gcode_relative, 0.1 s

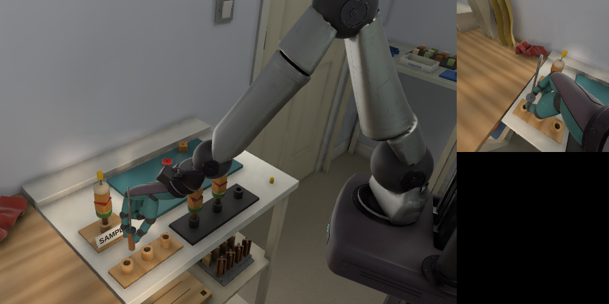R 524 271 113, 6 47 -88, 99 -12 0, 2, tips 15 34 124, 17 58 126, 7 45 63, -10 42 56, -22 42 51. Camera 158 738 710, 29 -78 -55, -91 -40 9

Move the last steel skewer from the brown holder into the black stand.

G91 G1 X-12.1 Y-14.2 Z12.4 A0.0 B0.0 C-1.1 S0.0
